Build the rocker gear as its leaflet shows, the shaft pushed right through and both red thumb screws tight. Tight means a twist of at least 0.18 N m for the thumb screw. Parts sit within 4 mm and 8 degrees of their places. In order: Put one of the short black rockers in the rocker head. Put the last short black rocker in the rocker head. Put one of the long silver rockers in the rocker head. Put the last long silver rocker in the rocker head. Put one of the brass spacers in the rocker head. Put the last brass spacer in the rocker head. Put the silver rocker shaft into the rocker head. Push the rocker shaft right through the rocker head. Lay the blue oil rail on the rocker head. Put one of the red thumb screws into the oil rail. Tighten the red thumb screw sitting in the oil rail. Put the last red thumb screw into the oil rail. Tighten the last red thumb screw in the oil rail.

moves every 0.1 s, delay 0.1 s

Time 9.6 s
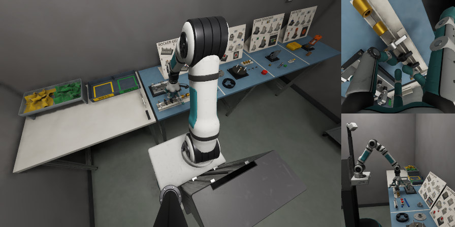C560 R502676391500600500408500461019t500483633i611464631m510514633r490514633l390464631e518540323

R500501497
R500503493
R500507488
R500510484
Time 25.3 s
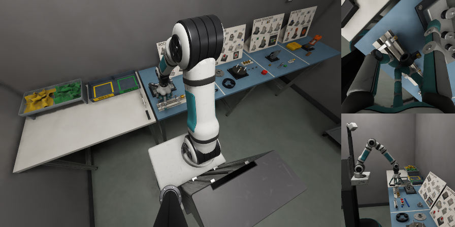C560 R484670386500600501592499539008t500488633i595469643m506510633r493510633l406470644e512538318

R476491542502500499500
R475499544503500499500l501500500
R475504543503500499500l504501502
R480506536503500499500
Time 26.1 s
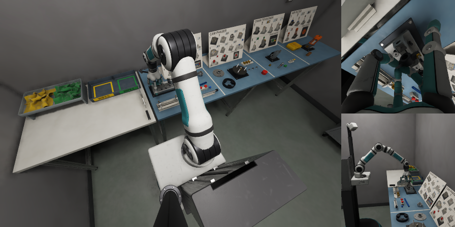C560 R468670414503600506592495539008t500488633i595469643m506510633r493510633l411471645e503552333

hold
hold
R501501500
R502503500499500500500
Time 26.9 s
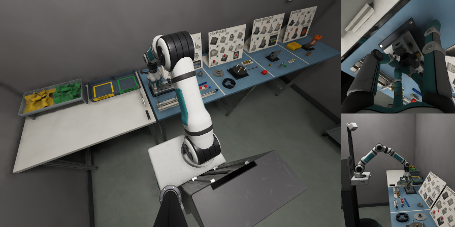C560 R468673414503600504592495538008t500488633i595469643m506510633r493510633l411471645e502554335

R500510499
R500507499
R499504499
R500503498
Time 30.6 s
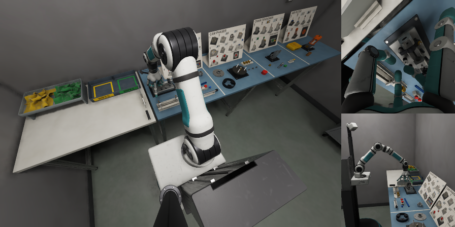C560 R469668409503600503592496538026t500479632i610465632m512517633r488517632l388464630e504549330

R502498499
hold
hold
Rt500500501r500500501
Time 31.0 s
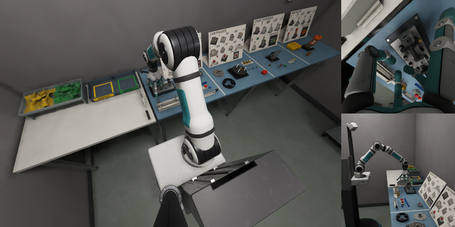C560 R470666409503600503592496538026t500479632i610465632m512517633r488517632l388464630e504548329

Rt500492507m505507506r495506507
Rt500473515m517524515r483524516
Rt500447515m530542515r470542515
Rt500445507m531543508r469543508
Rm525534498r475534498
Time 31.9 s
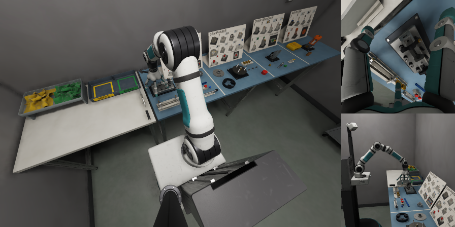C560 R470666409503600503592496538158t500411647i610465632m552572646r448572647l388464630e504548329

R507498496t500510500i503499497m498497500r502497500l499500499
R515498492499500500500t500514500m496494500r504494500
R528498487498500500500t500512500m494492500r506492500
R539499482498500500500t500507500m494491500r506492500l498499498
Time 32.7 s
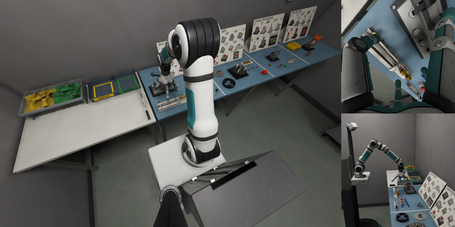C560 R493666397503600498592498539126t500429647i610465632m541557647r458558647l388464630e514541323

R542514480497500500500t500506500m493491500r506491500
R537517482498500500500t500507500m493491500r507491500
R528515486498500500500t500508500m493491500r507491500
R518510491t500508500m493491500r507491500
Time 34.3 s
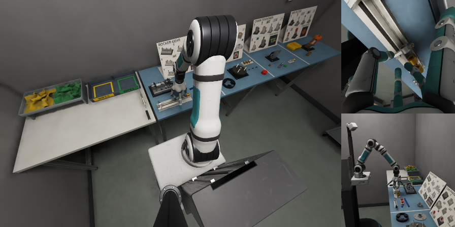C560 R513675388503600494592500539032t500474646i610464632m514519646r486519647l388463630e522539322

Rt500501499i502499498m498498499r502498499
Rt500506497i500499500m496495497r504494497l502501502
R500501499t500501500i502499498m499500500r501500500l500500499
R501504499t500504499i501500499m499498499r502498499l501500500
R501509498t500507497i498501502m497496498r503496498l503501502
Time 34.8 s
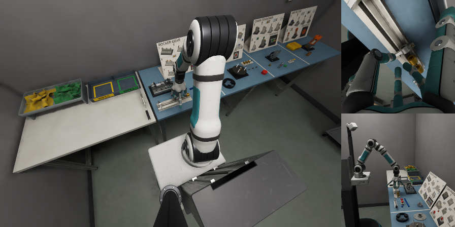C560 R513675388503600494592500539025t500478645i611464631m512516645r488516645l390464632e522539322

R501514497499500500500t500499501i503499497m502502501r498502501l496499496
R501517497l496499496
R501517498t500495503i504499496l495498496
R501514499
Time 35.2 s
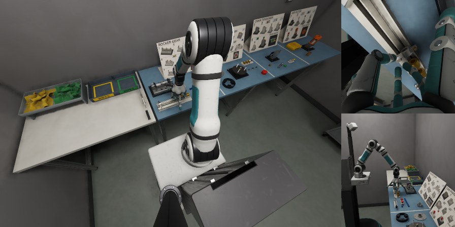C560 R513681387503600493592500539025t500479645i611464631m512517645r488516645l392465634e521541325

R501509499l496499496
R501504499i503499497l497499497
R501501499
hold
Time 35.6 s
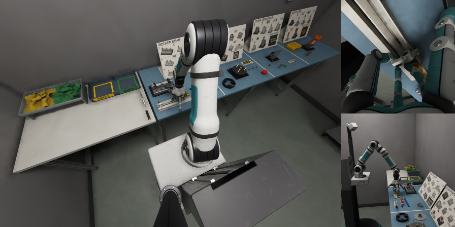C560 R513685387503600493592500539029t500477647i610464631m514518646r487518646l389464631e521543328

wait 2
Rt500502500i501499498m500500501r500499501
Rt500505500m498497501r502497501
Rt500505500m497497500r503496500
Rt500505500m496496500r504495500
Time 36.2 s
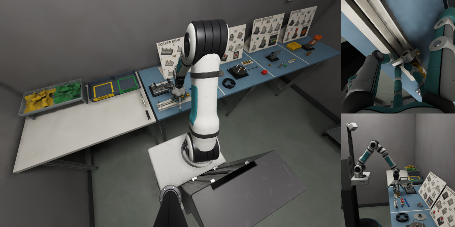C560 R513685387503600493592500539026t500480647i609464632m513517647r487517647l388463630e521543328

Rt500505500m496496500r504495500
Rt500505500i504499496m497496500r504495500
Rt500505500m497495500r504495500
Rt500505500m497495500r504495500
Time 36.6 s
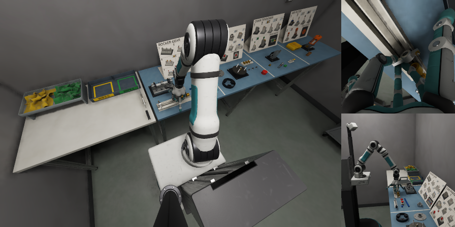C560 R513685387503600493592500539013t500486647i609464633m509513647r492511647l388463630e521543328

Rt500500499m497495500r501498499
Rt500500499m496494499
Rt500509495i504499497m496494495r505492495
Rt500522488i501500499m490487489r512484489l505502504
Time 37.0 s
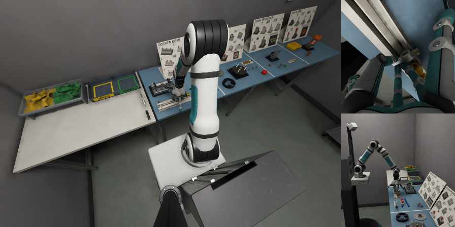C560 R513685387503600493592500539009t500486647i609465633m507509648r492510647l388463630e521543328

Rt500531478i498501502m486480481r517477481l506502505
Rt500531476i494502505m484478479r517475478l506502505
Ri494502505l506502505
Ri494502505m485478480l506502505
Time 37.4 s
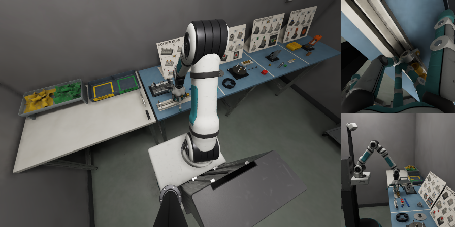C560 R513686387503600493592500539005t500489646i605466636m506509646r494509647l394466635e521543328

Ri494502505l506502504
Rl506502504
Rl506502504
Rt500529477r516474478l507502504
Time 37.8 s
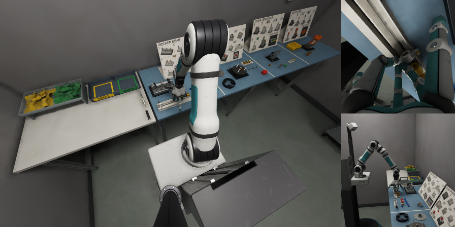C560 R513686387503600493592500539005t500489646i600468640m506509646r494509647l401468640e521543328

R500497499l507502504
R500493500
R499485502l504501502
R496476506
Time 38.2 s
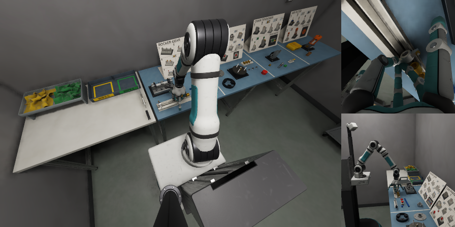C560 R513684387503600493592500539005t500489646i600468640m506509646r494509647l408470644e521543328

R490468513501500500500
R484466521
R479470529501500501500
R475478534502501501500
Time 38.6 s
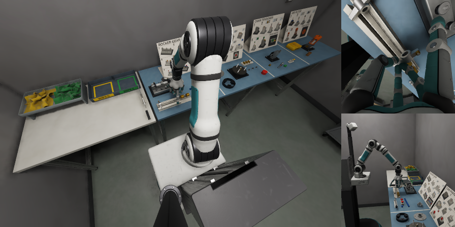C560 R506669396502600494592500539005t500489646i600468640m506509646r494509647l410470645e519541324

R472487538502501501500r515473477l501501500
R471493540502500501500
R471497540
R473498536502500501500
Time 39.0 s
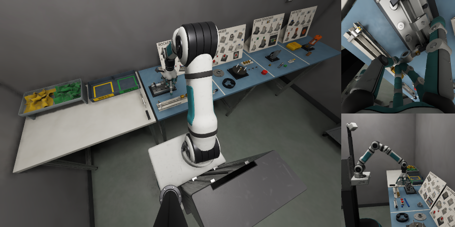C560 R495666411502600496592500539005t500489646i600468640m506509646r494508647l411471645e516545330

R480499526m486477481
R488499516
R495499507501500501500
R499499502
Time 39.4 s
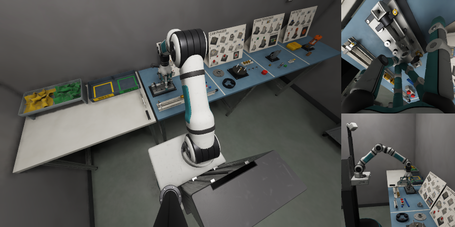C560 R487666421501600497592500538005t500489646i600468640m506509646r494508647l411471645e511553337

R501499500
hold
hold
R501501499t500529478r515472476
R501503500500499500500
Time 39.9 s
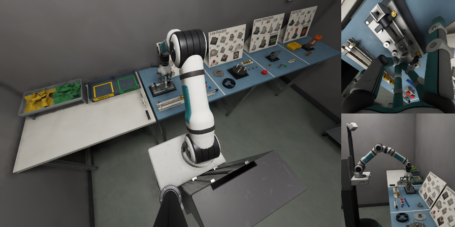C560 R487666422501600498592500538005t500489646i600468640m506509646r494508647l411471645e511553338

R501507500499499500500
R500511499499499500500
R500513499
R500513499499500500500
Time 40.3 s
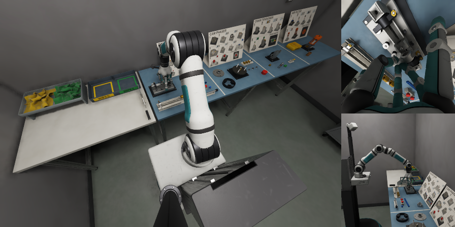C560 R487670422501600497592501539005t500489646i600468640m506509646r494508647l411471645e511555339

R500510499
R500508499
R499505498
R499502498
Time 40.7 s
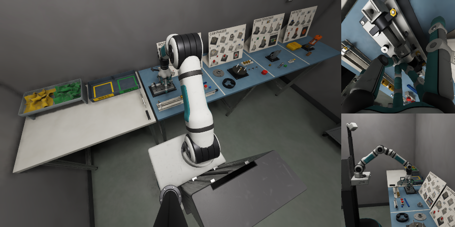C560 R487675421501600496592501539005t500489646i600468640m506509646r494508647l411471645e510558341

R500500499m487477481r514471476
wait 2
Rt500523485m490482487r512478483
Rt500508495m496494496r504492495
R501500499t500499500m500501500r499500500
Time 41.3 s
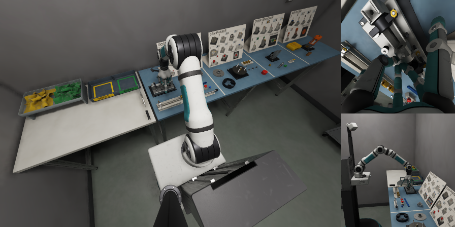C560 R486676421501600496592501539006t500488647i600468640m506509647r494508647l411471645e510558342

hold
Rm500500499r500500499
Rt500500499m501500499r500500499
Rt500498499i501500499m502502499r498502499l498499499
Rt500493499i505498496m504505500r495506499l491497495
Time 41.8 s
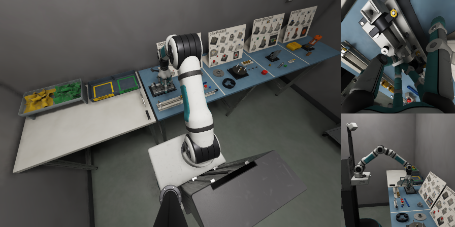C560 R486676421501600496592501539011t500486647i599468640m507511646r492511647l411471645e510558342

Rt500492499i508497494m505506500r495507499l487496493
Rt500496500i509497493m503504500r497504500l487496492
Rt500500501i508498493l486495490
Ri505498495m501501501r501500501
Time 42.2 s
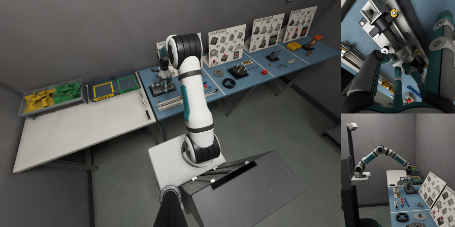C560 R486676421501600496592501539023t500480646i609465633m511515646r488516646l395466636e510558342

Ri504499496l493497494
Ri502499498l496499497
R501499499l497499498
R501499498
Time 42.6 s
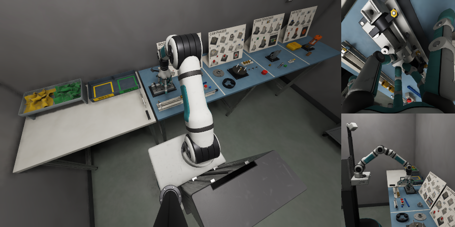C560 R486676421501600496592501539022t500481647i608465633m511515646r489516647l387463629e510558342

R502499498i504499496
Rl499500499
R501499499
Ri502499498
Ri505498496
hold
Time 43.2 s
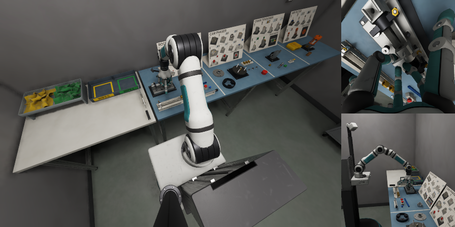C560 R486676421501600496592501539023t500481647i608465633m511516647r489516647l389464631e510557341

R501497499
R502493498t500499500m501501500r499501500l498499498
R503485494500499500500t500496500m502503500r497503500
R504478491500497500500
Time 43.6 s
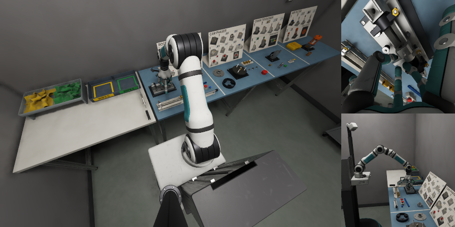C560 R487675420501600496592501539023t500481647i612463629m512516647r489516647l388464631e510557341

R503475487500493500500r498502500
R503476485500487501500
R501483484499479501500
R499491485499473501500
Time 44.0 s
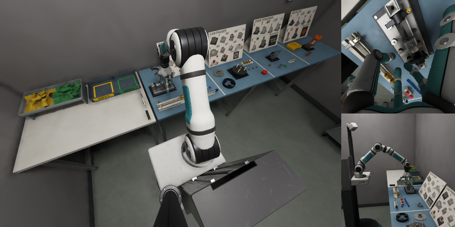C560 R488665416501600496587501549030t500477647i613463629m513518647r486519647l387463629e512550334

R497498486499469501500
R497500487499468501500
R497500487499467501500
R497500486499467501500
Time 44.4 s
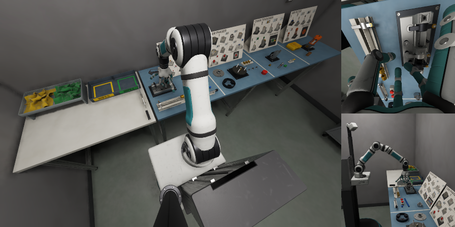C560 R486663410501600496557503582030t500477647i613463629m513518647r486519647l387463629e512546330

R497500486500467501500
R497500486500467502500
R497501486499467502500
R497500487499467501500
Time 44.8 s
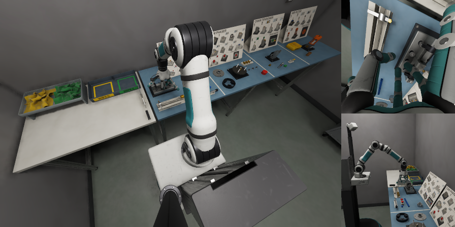C560 R485664404501600496511504599030t500477647i613463629m513518647r486519647l387463629e512544327

R497500487499467501500
R497500486499468501500
R497501486499468502500
R497501486499467502500
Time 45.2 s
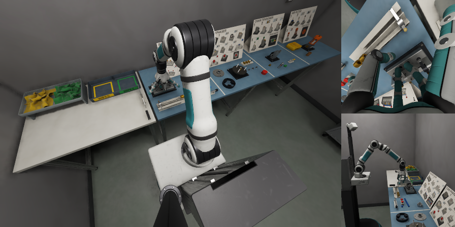C560 R483664399502600495463505593030t500477647i613463629m513518647r486519647l387463629e511542324

R497501486499467501500
R497501486499467501500
R497502486499467502500
R498505485499467502500
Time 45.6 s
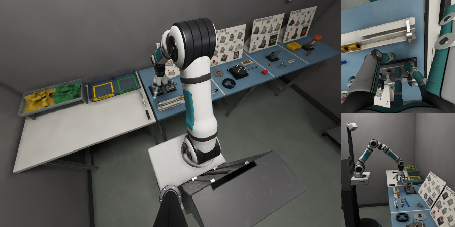C560 R481665393502600495423505564030t500477647i613463629m513518647r486519647l387463629e511540321

R498507485499467502500
R498509484499467502500
R498510484499468501500
R498510484499468501500
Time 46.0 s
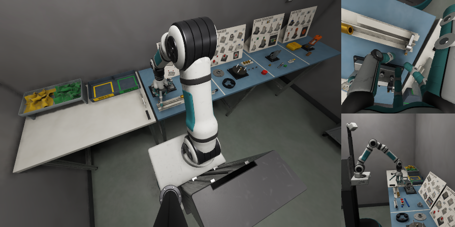C560 R480668386502600494402503519030t500477647i613463629m513518647r486519647l387463629e510539319

R499509484499469502500
R499508486499471502500
R499506489499478501500
R500504493499487501500
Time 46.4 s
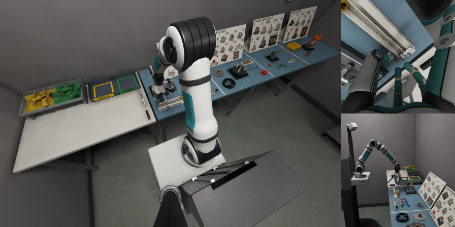C560 R479673380503600494404501473030t500477647i613463629m513518647r486519647l387463629e509539318

R501502497500494501500
R501500499
R501499499500500500500
hold
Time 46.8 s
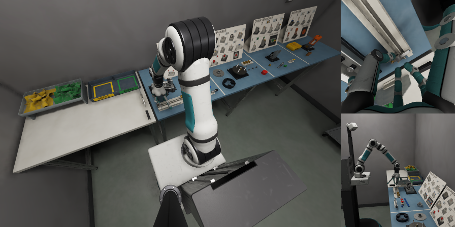C560 R479674378502600494408500461030t500477647i613463629m513518647r486519647l387463629e509539318

hold
R501501498
R501503495
R500507490
R499510487
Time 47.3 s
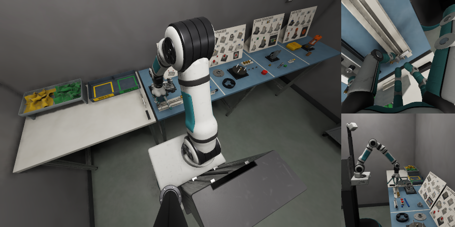C560 R479675377503600494408500461030t500477647i613463629m513518647r486519647l387463629e509539318

R500513487
R500514490
R501515494
R501514498
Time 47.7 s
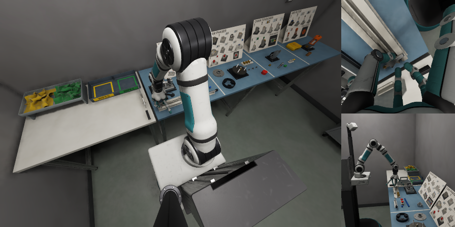C560 R478681372503600494408500461030t500477647i613463629m513518647r486519647l387463629e507540319

R501510499
R501505499
hold
hold
